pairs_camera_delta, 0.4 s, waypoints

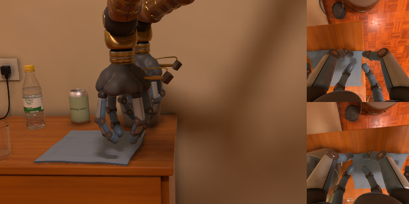R -33 31 1085, 3 97 24, -82 17 -55, 44, tips 0 -32 179, 32 0 179, 0 32 179, -32 0 179. L -69 80 892, 3 97 24, 58 18 -80, 45, tips 0 32 179, 32 0 179, 0 -32 179, -32 0 179. Camera 369, -3 -97 -24

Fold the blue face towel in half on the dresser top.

R: position x=-9 y=+56 z=+14 rotation rx=-0.2 ry=-0.1 rz=+0.4 grip=+1 index index_x=+1 index_y=+0 index_z=+0 middle middle_x=+0 middle_y=+1 middle_z=+0 ring ring_x=-1 ring_y=+0 ring_z=+0 | L: position x=-7 y=+50 z=+28 thumb thumb_x=+0 thumb_y=+0 thumb_z=+0 index index_x=+0 index_y=+0 index_z=+0 middle middle_x=+0 middle_y=+0 middle_z=+0 ring ring_x=+0 ring_y=+0 ring_z=+0
